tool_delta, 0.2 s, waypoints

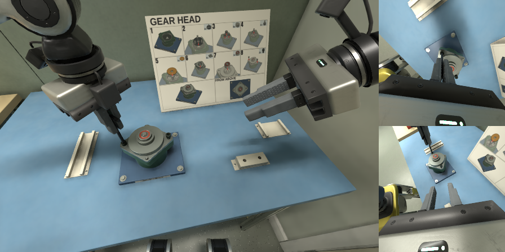R 114 186 211, -76 64 11, 15 0 99, 30. L -159 243 216, 0 100 0, 54 0 84, 5. Base. Camera 391, 0 75 66, 100 0 0

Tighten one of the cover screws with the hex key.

R500500500500500500500 L500501500500500450495 B500500500
